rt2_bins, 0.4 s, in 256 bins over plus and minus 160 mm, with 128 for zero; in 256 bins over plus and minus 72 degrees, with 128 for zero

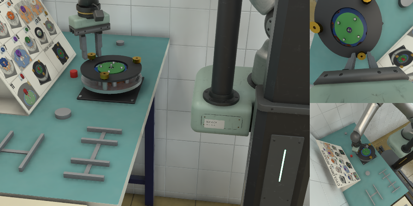R 164 539 93, 0 0 -100, -64 77 0, 34. Camera -1028 182 614, 86 12 -49, 14 -99 1

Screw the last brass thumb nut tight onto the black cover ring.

0 128 128 128 128 128 143 254
